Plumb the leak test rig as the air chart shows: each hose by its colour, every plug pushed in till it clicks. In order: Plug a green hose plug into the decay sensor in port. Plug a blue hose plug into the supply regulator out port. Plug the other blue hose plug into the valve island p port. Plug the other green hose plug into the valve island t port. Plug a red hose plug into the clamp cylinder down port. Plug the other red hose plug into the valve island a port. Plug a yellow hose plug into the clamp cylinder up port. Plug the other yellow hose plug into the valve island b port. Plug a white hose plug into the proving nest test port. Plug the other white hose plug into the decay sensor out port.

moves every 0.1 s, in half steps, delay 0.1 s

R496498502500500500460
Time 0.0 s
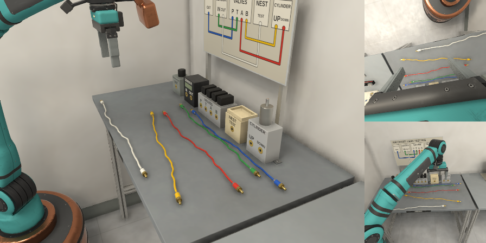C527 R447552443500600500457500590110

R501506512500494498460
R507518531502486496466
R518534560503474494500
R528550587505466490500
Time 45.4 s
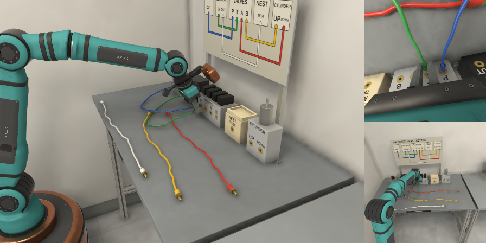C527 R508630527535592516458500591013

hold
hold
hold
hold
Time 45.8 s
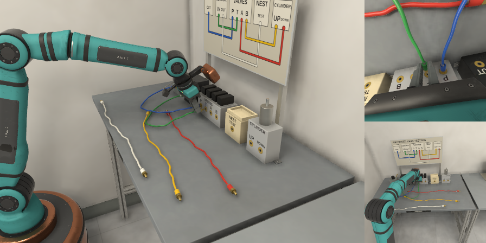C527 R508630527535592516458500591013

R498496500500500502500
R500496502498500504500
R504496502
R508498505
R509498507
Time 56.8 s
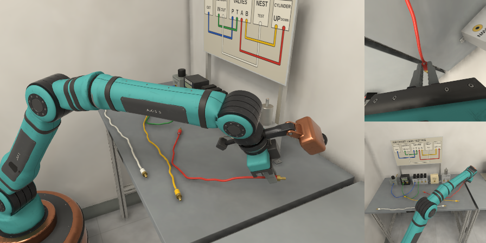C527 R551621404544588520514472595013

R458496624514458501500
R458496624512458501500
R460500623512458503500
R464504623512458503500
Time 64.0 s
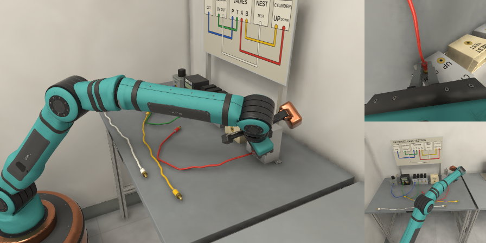C527 R551630446519582554462456581013

R500498504500498502500
R496498502497496506500
hold
hold
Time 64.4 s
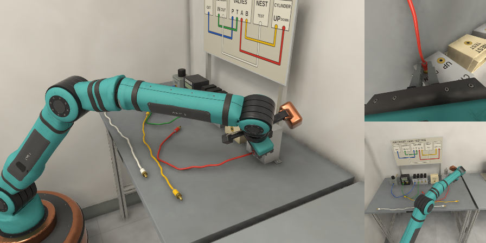C527 R551630446517583553462455581013

R496498504
hold
hold
R498496500500500500500
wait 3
R498496502500500500519
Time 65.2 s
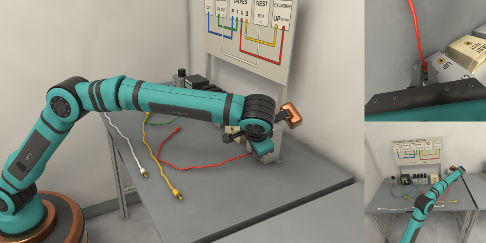C527 R551630446516583553462456581013

hold
R498496502
hold
R494494497
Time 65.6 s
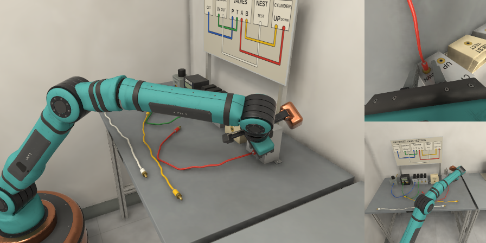C527 R551630446516583553462455581032

R485480486
R471462473500498500500
R447438465496494498500
R425424468492488495504
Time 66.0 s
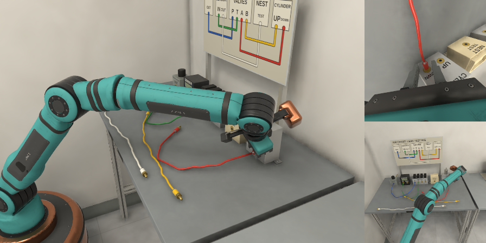C527 R549627443516583553462455581032

R405430503489482493500
R394448538487478491500
R392470572485474490500
R393484588485472488500
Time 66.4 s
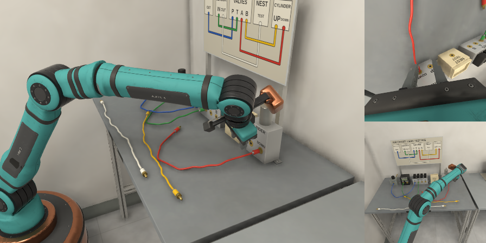C527 R535617444515585550453462579036

R396492596485472488500
R398496598485474486500
R398496600485474486500
R398496600487472487500
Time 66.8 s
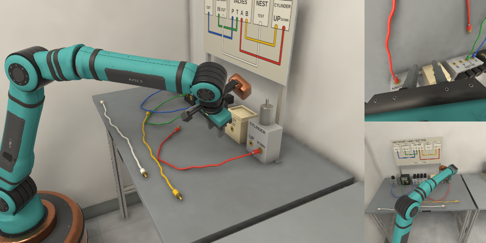C527 R518617459514588545439472574036

R398494600487472487500
R398496600489472487500
R401502605489474485500
R405514605489474485500
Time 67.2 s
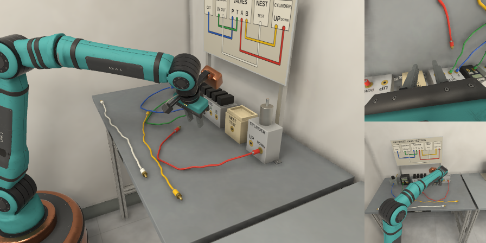C527 R502616476514590541426482565036

R415530606489474485500
R425542605491474485500
R441546591491476485500
R457542570493478487500
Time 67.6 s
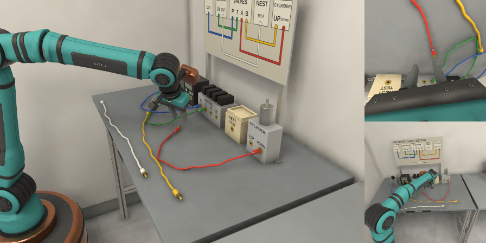C527 R489622493516591537416493554036

R474528544
hold
hold
hold
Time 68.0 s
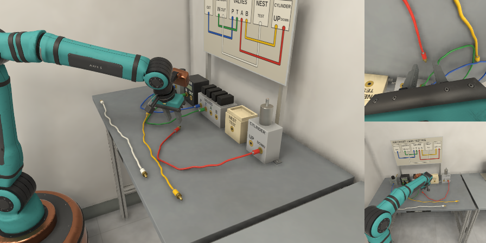C527 R485626500518592536412498548036

hold
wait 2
R501526506500500498500
R505552511500502496500
R505568511503502494500
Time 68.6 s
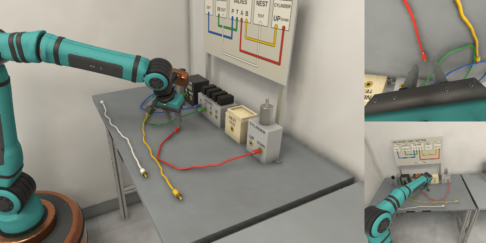C527 R485628500518591537412498548036

R503560506
R500538504500502496500
R498518502
hold
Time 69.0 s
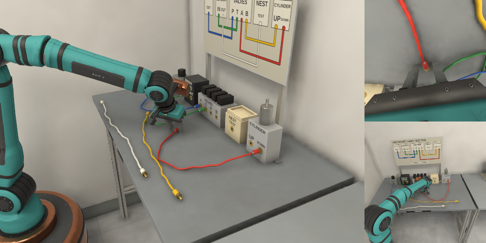C527 R486638501520591537413500549036

R496498500500500498500
hold
hold
hold
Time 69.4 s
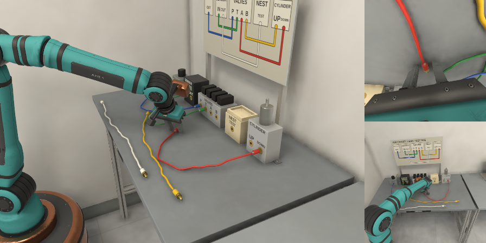C527 R486638501521590537413500549036

R498498502500500500464
hold
hold
hold
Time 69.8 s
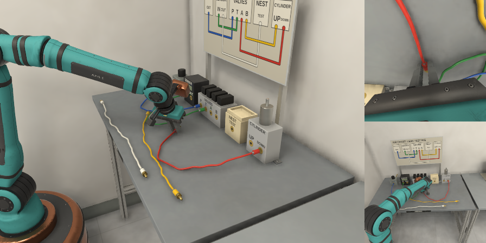C527 R486638501521590537413500549013

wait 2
R498472504500510500500
R499444506500522500500
R516414518500536500500
R541402528500544500500
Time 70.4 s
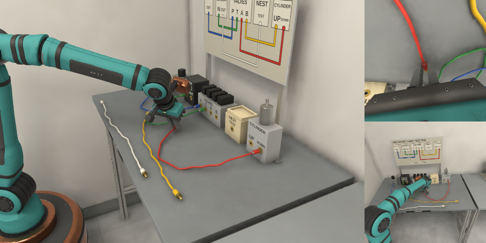C527 R486634502523591536416500554013

R576422544500550500500
R601454556500552498500
R611498561500552498500
R607528561500550498500
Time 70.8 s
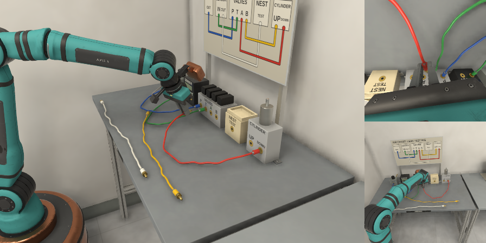C527 R498623508531591528434499575013

R583542550500546498500
R560540540500540498500
R532526525500526498500
hold
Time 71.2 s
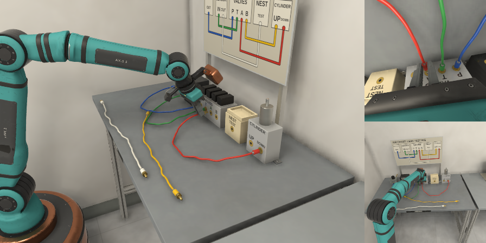C527 R512629516537591519455499589013

hold
hold
hold
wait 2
R500498502
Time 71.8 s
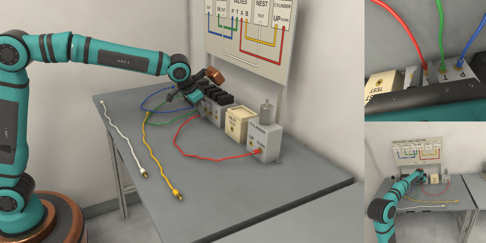C527 R513630517538591518458500591013

R500498502498502500500
R504500504
R506498505
R509498507500500500500
R511496507
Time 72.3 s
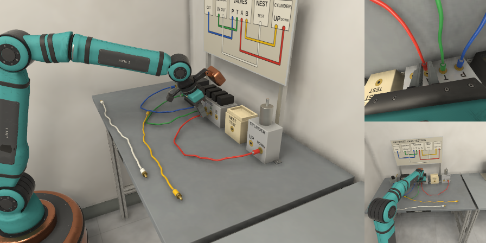C527 R514630518538591517459500591013

R511496507502500498500
R513496507
R513498507502500496500
R515498508
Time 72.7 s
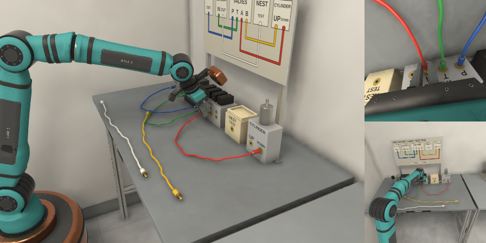C527 R516630518538591518459500591013

R515496510
R519496510500500496500
R519498510503500492500
R513498507503500490500
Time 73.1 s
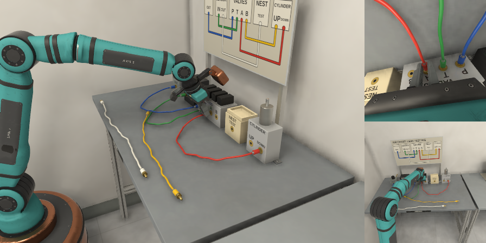C527 R518630519538591518458500591013

R508498505
R502498502500500496500
R498498500500500502500
R496498500
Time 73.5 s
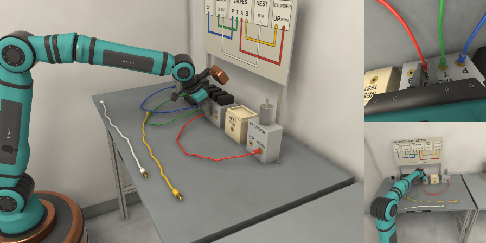C527 R518630519540590518458500591013

R496498500500500502500
hold
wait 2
R496498500500500500519
hold
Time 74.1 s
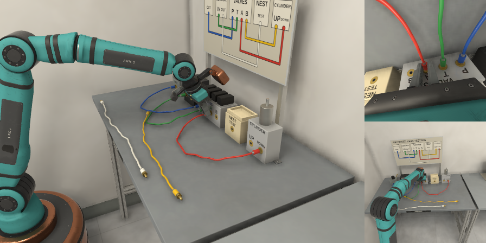C527 R518630519539590518458500591013

hold
hold
R496488498
R489470491
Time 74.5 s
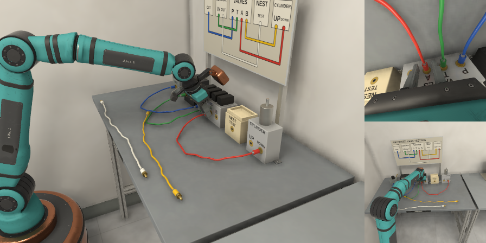C527 R518630519539590518458500591032

R480452474500504500500
R467442443500514500500
R462446412500526500504
R461464390500538500500
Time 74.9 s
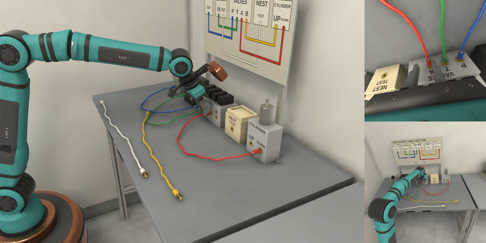C527 R515624514539590517462499593032

R462480376500544500500
R462492372498550500500
R463496370498552500500
R463498370498552500500
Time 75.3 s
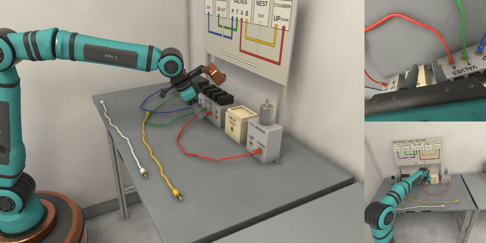C527 R509620494542590507485499599036

R465500370498552500500
R465498368498552500500
R465500368498552502500
R465500368498552502500
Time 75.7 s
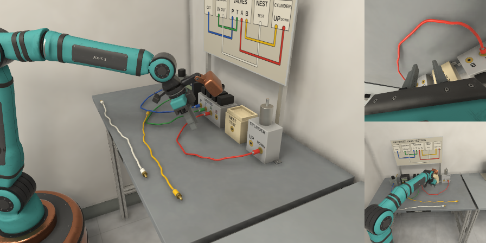C527 R504621473542590495514499599036

R465500368498552500500
R467498368498554500500
R467498368498554500500
R467500368500554500500
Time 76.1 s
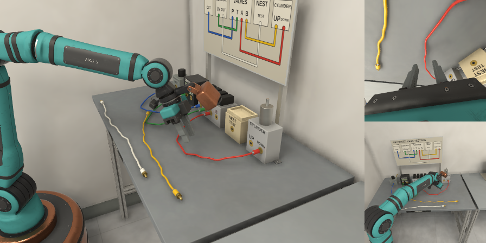C527 R498621452539591483542499591036

R467502368498552500500
R467506368498552502500
R467514370498552502500
R466524372498552502500
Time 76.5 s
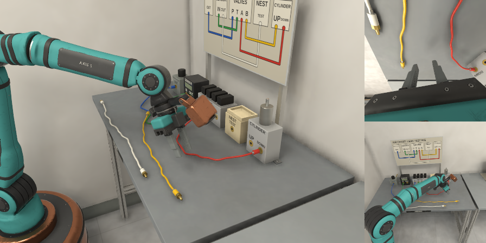C527 R494622431532591473566499575036

R470530380498550500500
R474532401498546500500
R481526428498536500500
R488516457
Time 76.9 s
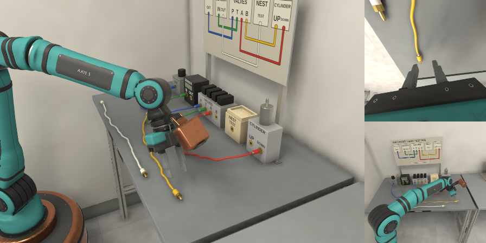C527 R489627412524591465584499554036

R494506481
R497500494
R496498500500502500500
hold
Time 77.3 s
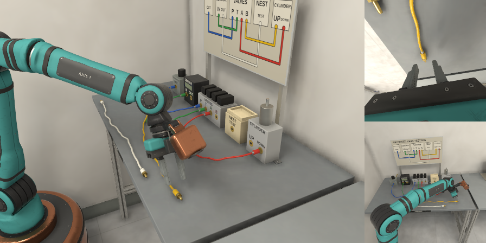C527 R488628409521591463587499549036

hold
hold
R498522500
R498544500
R498556500
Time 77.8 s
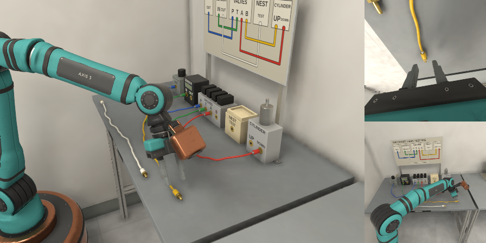C527 R488629408521591463588499548036

R496550502
R496530502
R496514502
hold
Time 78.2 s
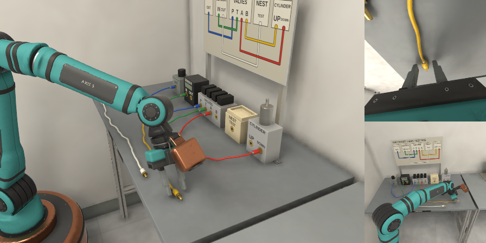C527 R488637408521591463588499548036

hold
R498496502500502500464
hold
hold
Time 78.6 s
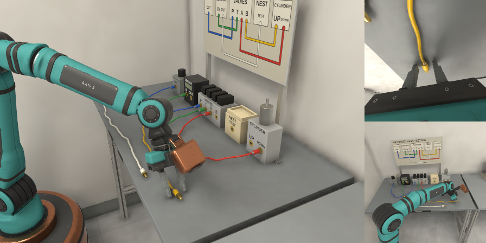C527 R488638408521591463588499548035

hold
hold
hold
R501476490498492502500
R505456474498484502500
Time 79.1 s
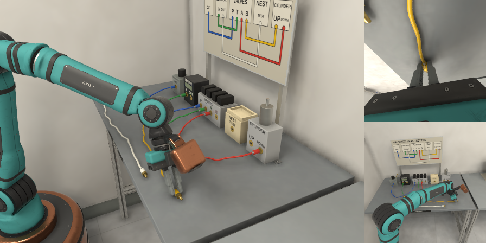C527 R488638409520591463588499547013

R513434447498474504500
R524426420498468504500
R536436397496464504500
R544454380496464504500
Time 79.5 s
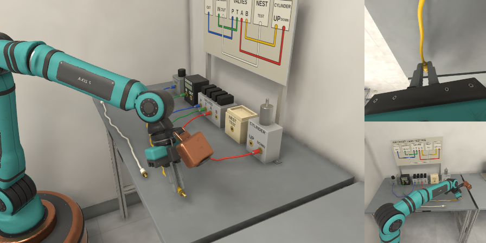C527 R491629400523591465580502559013

R549472372494464503500
R553480371494462503500
R565482388494462503500
R581482416494462503500
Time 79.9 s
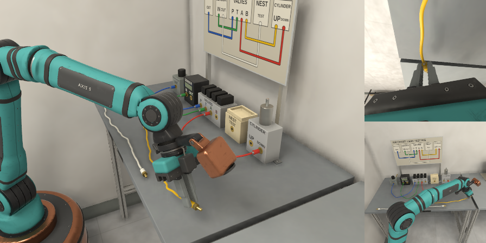C527 R499624380528591468566506575013

R589484473494464503500
R590484529494464503500
R583484575492462501500
R573484598492462501500
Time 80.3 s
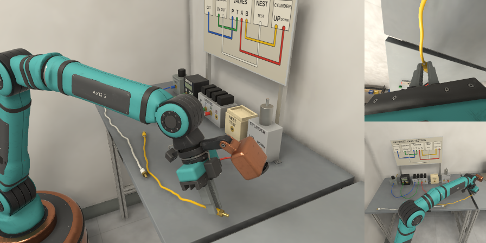C527 R514622375532590471549510586013

R563490611494462501500
R553492618494462501500
R540494623496462502500
R528494625494462501500
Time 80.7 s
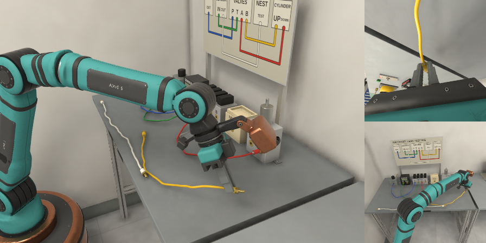C527 R524621393536590475530515594013

R522496627494462501500
R517498628494464501500
R515498630494464499500
R515498630494462499500
